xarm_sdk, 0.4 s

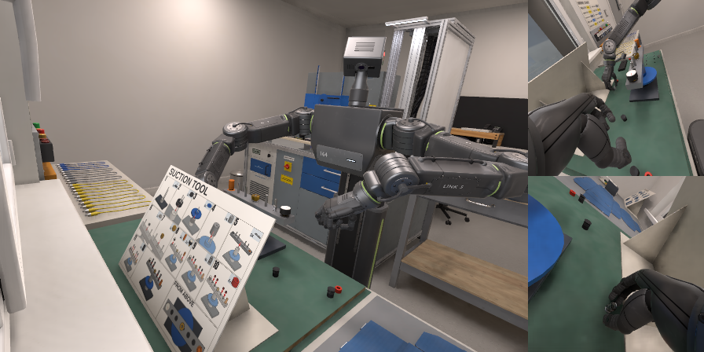R 601 -90 829, 1 0 -100, 39 92 0, 21, tips 12 23 104, 20 57 105, 5 56 105, -8 34 55, -18 33 50. L 440 211 982, -21 -15 -96, -57 82 0, 17, tips 14 -19 90, 14 -60 92, 5 -37 62, -8 -34 55, -18 -33 50. Base. Camera 998 533 1273, -66 -70 -27, -74 67 8
right.set_servo_cartesian([601.0, -89.6, 829.2, 179.7, 0.3, 156.8])
right.set_gripper_position(224)
right.move_thumb(12.2, 22.7, 104.3)
right.move_index(20.1, 56.9, 105.3)
right.move_middle(5.1, 56.2, 105.4)
right.move_ring(-7.9, 33.6, 55.0)
right.move_little(-18.1, 32.8, 50.1)
left.set_servo_cartesian([440.4, 211.2, 982.0, -179.7, -15.3, -145.0])
left.set_gripper_position(177)
left.move_thumb(14.1, -19.0, 90.5)
left.move_index(13.9, -60.1, 91.6)
left.move_middle(5.4, -36.6, 61.9)
left.move_ring(-8.3, -33.7, 55.1)
left.move_little(-17.6, -33.0, 50.1)
base.move(0.0, 0.0, 0.0)

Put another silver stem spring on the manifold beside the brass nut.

right.set_servo_cartesian([601.3, -88.6, 829.4, 179.7, 0.3, 156.8])
right.set_gripper_position(76)
right.move_thumb(12.3, 29.7, 104.3)
right.move_index(20.2, 48.7, 105.4)
right.move_middle(5.0, 47.5, 105.5)
right.move_ring(-8.0, 33.6, 55.0)
right.move_little(-17.2, 32.9, 50.0)
left.set_servo_cartesian([440.5, 211.3, 981.9, -179.8, -15.2, -145.0])
left.set_gripper_position(182)
left.move_thumb(13.3, -18.5, 90.5)
left.move_middle(5.4, -36.7, 61.5)
left.move_ring(-8.4, -33.8, 55.0)
left.move_little(-17.8, -33.0, 49.7)
base.move(0.0, 0.1, 0.0)
